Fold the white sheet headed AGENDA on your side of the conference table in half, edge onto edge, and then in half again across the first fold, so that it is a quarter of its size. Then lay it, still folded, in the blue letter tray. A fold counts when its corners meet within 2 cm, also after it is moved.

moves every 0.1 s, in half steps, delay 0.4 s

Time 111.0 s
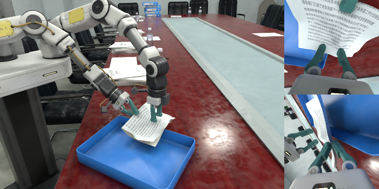C527 R492618436573559465447581526002e400531456 L511614425500600500550500587030e462522471

L498520501
L496514502
hold
hold
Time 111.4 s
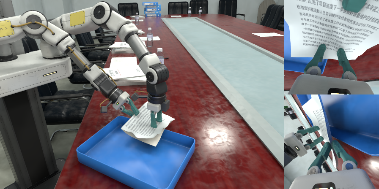C527 R492618436573559465447581526002e399531456 L511621424500600500550500587030e463526470

hold
hold
R496492502500498500516
R495484502500498500532
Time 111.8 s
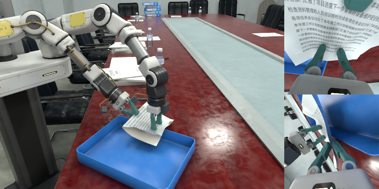C527 R492618436573559465447581526002e400531456 L511623424500600500550500587029e464528469

R489476505
R483470510500500500500
R472464517 L500508500
R467462515
R463462516
R464462514501502502500
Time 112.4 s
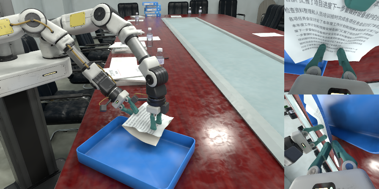C527 R491615436573559465447581525002e399529457 L511623425500600500550500587030e464527470

R474470510506506513500
R485480505511510524500
R493484503516510530500
R493486503512504532496
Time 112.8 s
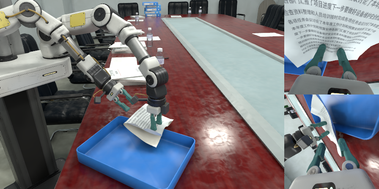C527 R485608439573559465447581525034e394520459 L511623425500600500550500587030e464528469

R495488502485474535500
R496496502457440537500
R498500501442418537500
R500502500437414537500
